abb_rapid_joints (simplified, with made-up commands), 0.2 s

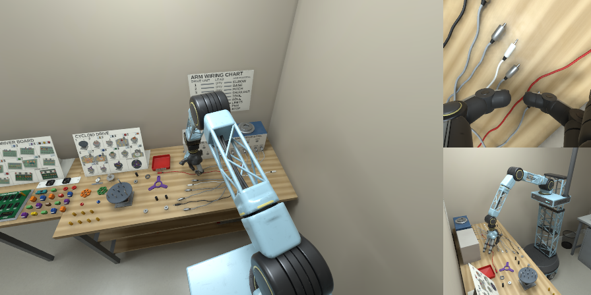R joints -6 68 2 79 4 38 -22, 796 105 74, -9 6 -99, 90 42 -6, 17, tips 0 -21 158, 30 122 159, 0 19 160, -30 125 157. Torso joints 721. Base. Camera 17 178 1074, 67 -22 -71, -31 -95 0
MoveAbsJ [-5.7,67.5,1.5,79.4,4.0,37.9,-21.8], v10, fine, tool0;
g_MoveTo 17.3;
Set_thumb [0.0,-21.4,158.0];
Set_index [30.3,122.1,159.3];
Set_middle [0.0,19.2,159.7];
Set_ring [-30.3,124.8,156.7];
Set_torso [720.7];
Set_base [0.0,0.0,0.0];

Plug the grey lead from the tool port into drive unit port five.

MoveAbsJ [-5.4,67.3,1.9,80.1,1.7,35.9,-29.7], v40, fine, tool0;
g_MoveTo 16.9;
Set_thumb [0.0,-22.0,157.8];
Set_index [30.3,125.4,156.1];
Set_middle [0.0,19.0,159.5];
Set_ring [-30.3,124.7,157.4];
Set_torso [721.5];
Set_base [0.3,0.0,0.0];
